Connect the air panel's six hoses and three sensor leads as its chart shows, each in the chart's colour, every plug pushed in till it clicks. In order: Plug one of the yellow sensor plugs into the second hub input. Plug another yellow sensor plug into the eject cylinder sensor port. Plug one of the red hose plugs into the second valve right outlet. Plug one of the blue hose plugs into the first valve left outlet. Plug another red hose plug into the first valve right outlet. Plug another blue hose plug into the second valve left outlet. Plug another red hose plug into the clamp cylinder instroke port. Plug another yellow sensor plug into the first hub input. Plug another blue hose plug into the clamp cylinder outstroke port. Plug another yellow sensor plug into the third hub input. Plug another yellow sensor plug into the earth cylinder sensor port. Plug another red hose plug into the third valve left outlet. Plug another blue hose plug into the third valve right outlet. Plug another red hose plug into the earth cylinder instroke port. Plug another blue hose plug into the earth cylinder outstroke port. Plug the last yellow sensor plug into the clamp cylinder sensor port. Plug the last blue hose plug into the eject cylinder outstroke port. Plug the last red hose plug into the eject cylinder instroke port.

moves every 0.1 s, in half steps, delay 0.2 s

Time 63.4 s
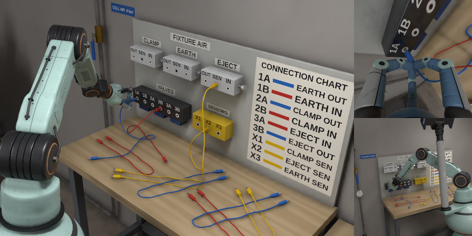C526 R445682653548558566463582456001t500493631i508504632m492503634e416585548

R501504508
R501506508
R503502506
R507500505
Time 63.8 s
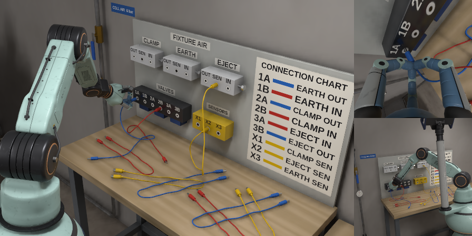C526 R446682653548558566463581456001t500493632i508504633m492502634e416587549

Rt500504497i492496494m511496492
Rt500505497i491495494m512495492
Ri490494493m513495491
hold
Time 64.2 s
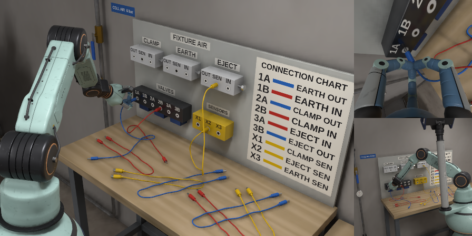C526 R446683654548558566463581456001t500493631i508505632m492503634e417587549

R504498503
R502498498
R499496492
R497494492
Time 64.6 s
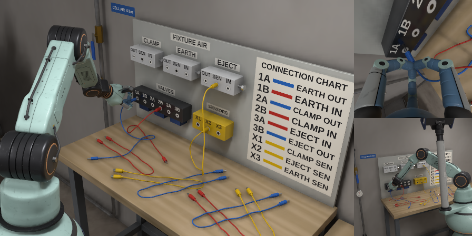C526 R446682654548558566463581456001t500493632i508505633m492503634e416586549

R497492494t500503498i493496495m510496493
R498496500
R501500504
R501504508
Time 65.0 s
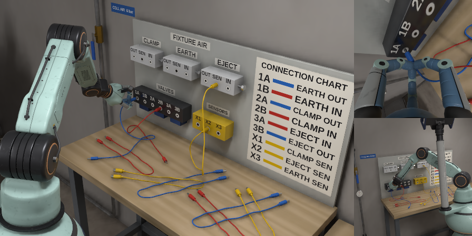C526 R445681652548558566463582456001t500493632i508504633m492502634e416585548

R501506510
R503504508
R507500505t500504497i492496494m511496492
R509498505t500505497i491495494m512495492
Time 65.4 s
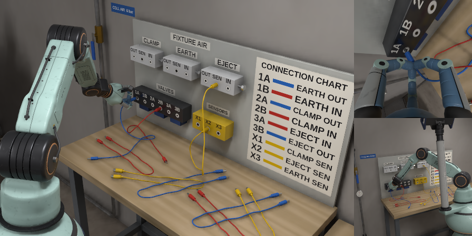C526 R445682654548558566463581456001t500493632i508504633m492503634e416586549

Ri490495493m513494491
Rt500505497m513494491
hold
hold
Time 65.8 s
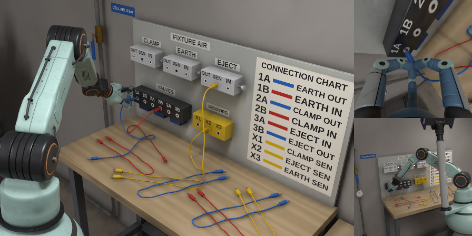C526 R445682654548558566463581455001t500494631i508505633m492503634e416586549

R509500505
hold
hold
R504500499
R499500494
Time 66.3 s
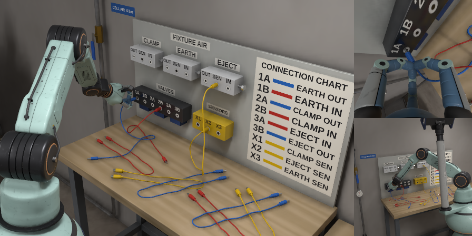C526 R445682654548558566463581455001t500494631i508505633m492503634e416586549

R497502492
R495504495
R498504500i490494492
R501504504
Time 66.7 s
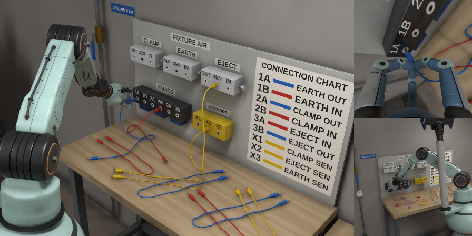C526 R445682653548558566463582456000t500493632i508504633m492503634e416586549

R503504508
R503506508
R503504506
R507498505
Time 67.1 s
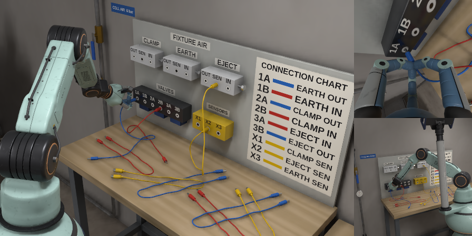C526 R445683654548558566463581456000t500493632i508504633m492503634e416587549

hold
hold
Ri491495493
Ri490495492
